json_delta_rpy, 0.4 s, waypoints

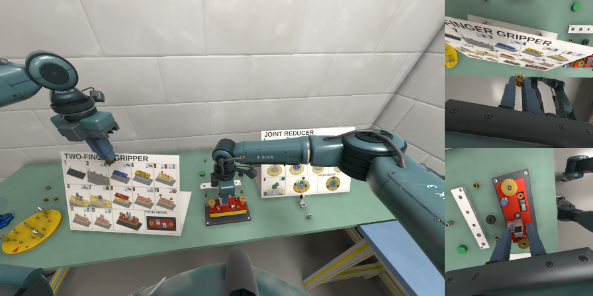R 433 28 121, 0 0 -100, -98 -21 0, 28. L 393 349 329, 0 0 -100, -1 -100 0, 12. Base. Head 5 38. Camera 115 8 594, 78 7 -62, 9 -100 0

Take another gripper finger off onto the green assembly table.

{"right": {"position": {"x": 0.1, "y": -0.2, "z": -2.0}, "grip": 0.00}, "left": {"position": {"x": 0.0, "y": -0.1, "z": 0.1}, "grip": 0.00}, "base": {"forward": 0.1, "left": 0.1, "turn_left": 0.0}}
